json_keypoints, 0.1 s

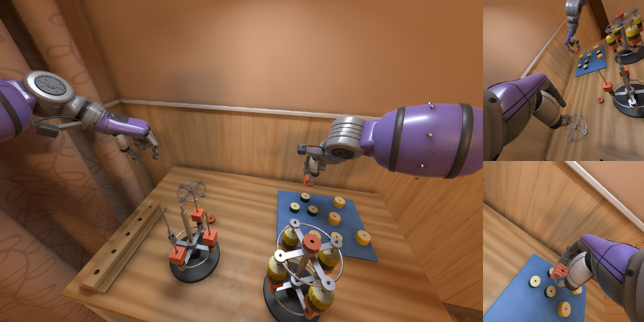R 543 -217 171, 1 0 -100, 98 -17 1, 23, tips 15 28 124, 24 66 126, 7 67 125, -10 42 56. L 524 261 262, 13 -10 -99, -36 92 -14, 10, tips 15 -29 124, 15 -65 125, 7 -43 74, -10 -40 66. Base. Camera 116 0 532, 82 0 -57, 0 -100 0
{"right": {"points": [542.8, -217.0, 291.5, 522.1, -213.4, 171.3, 564.8, -221.0, 171.6], "thumb": [15.4, 28.2, 124.2], "index": [23.8, 66.4, 125.5], "middle": [6.6, 66.7, 124.7], "ring": [-10.0, 42.3, 56.0]}, "left": {"points": [508.3, 272.9, 380.0, 518.6, 274.7, 259.5, 529.3, 247.5, 263.6], "thumb": [15.0, -29.4, 124.3], "index": [15.2, -64.7, 125.5], "middle": [6.5, -43.3, 74.0], "ring": [-9.8, -40.3, 66.1]}, "base": [0.0, 0.0, 0.000]}

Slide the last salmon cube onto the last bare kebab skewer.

{"right": {"points": [529.4, -181.1, 310.5, 515.4, -178.7, 190.5, 543.4, -183.6, 190.5], "thumb": [16.1, 37.4, 122.1], "index": [23.2, 61.2, 124.4], "middle": [6.3, 62.4, 123.1], "ring": [-9.9, 42.4, 55.9]}, "left": {"points": [508.4, 273.0, 379.7, 518.7, 274.9, 259.2, 529.4, 247.6, 263.4], "thumb": [15.1, -28.6, 125.0], "index": [15.2, -64.8, 125.1], "middle": [6.5, -43.4, 74.2], "ring": [-9.9, -40.3, 65.5]}}
